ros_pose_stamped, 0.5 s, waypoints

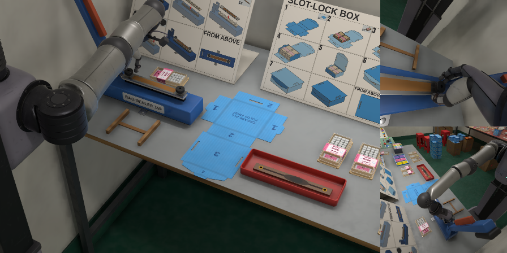R 542 10 95, 0 0 -100, -80 60 0, 34, tips 12 16 104, 20 63 105, 6 63 105, -8 33 55. Camera -685 -938 1239, 64 39 -67, 49 -87 -3
pose: {position: {x: 0.5425, y: 0.0105, z: 0.0951}, orientation: {x: 0.446, y: -0.895, z: 0.001, w: 0.002}}
gripper: {position: 0.0339}
thumb: {thumb_x: 0.0124, thumb_y: 0.0163, thumb_z: 0.1042}
index: {index_x: 0.0204, index_y: 0.0627, index_z: 0.1051}
middle: {middle_x: 0.0057, middle_y: 0.0629, middle_z: 0.1054}
ring: {ring_x: -0.0081, ring_y: 0.0334, ring_z: 0.0551}

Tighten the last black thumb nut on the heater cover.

pose: {position: {x: 0.5430, y: 0.0105, z: 0.0953}, orientation: {x: 0.445, y: -0.896, z: 0.001, w: 0.002}}
gripper: {position: 0.0038}
thumb: {thumb_x: 0.0146, thumb_y: 0.0427, thumb_z: 0.0972}
index: {index_x: 0.0185, index_y: 0.0479, index_z: 0.1024}
middle: {middle_x: 0.0046, middle_y: 0.0471, middle_z: 0.1008}
ring: {ring_x: -0.0081, ring_y: 0.0335, ring_z: 0.0518}
